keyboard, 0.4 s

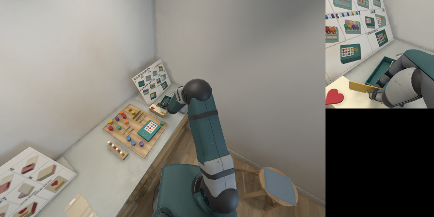R -11 725 613, -52 83 22, 35 -3 94, 0, tips 15 42 124, 17 54 126, 7 44 66. Base. Head 9 51. Camera 815, 0 78 63, 100 0 0

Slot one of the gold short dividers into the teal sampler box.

> d40 r1 w85 i1 e7 j3 thumb 0 1 0 index 0 -1 -1 middle 0 1 -2
